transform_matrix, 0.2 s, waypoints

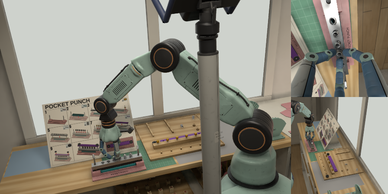R 432 357 81, -1 -1 -100, -62 79 0, 19, tips 0 -17 147, 15 9 146, -15 9 147. Base. Camera -601 646 787, 84 -38 -38, -44 -90 -7
matrix: -0.788 -0.616 -0.010 0.432 -0.616 0.788 -0.010 0.357 0.013 -0.002 -1.000 0.081; gripper: 0.019; thumb: 0.000 -0.017 0.147; index: 0.015 0.009 0.146; middle: -0.015 0.009 0.147
base: 0.000 0.000 0.000

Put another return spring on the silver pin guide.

matrix: -0.793 -0.609 0.000 0.453 -0.609 0.793 -0.001 0.298 0.000 0.000 -1.000 0.114; thumb: 0.000 -0.018 0.147
